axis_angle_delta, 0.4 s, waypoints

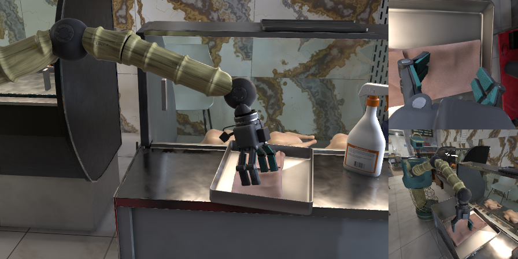R 795 -906 924, 2 -37 -93, -95 -29 10, 102. Camera -3 -1589 1493, 59 71 -39, 77 -64 0

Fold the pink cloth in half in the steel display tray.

position: 2.5 1.2 3.8; rotation: 0.17 0.08 0.98 14.5; gripper: 4.7
